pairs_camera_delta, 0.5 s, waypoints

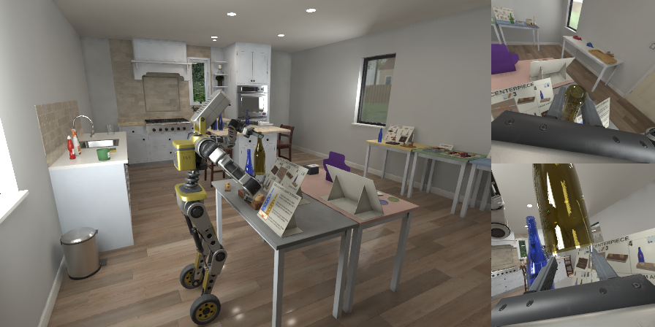R 97 88 1779, 35 -64 69, 92 10 -37, 62. L 106 -181 1700, 91 40 -15, -26 25 -93, 28. Base. Camera 777, 0 -96 -26

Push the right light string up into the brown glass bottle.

R: position x=-2 y=+2 z=-6 rotation rx=+0.0 ry=+0.1 rz=-0.1 grip=+20 | L: position x=-1 y=-1 z=-1 rotation rx=+0.0 ry=+0.0 rz=-0.1 grip=-27
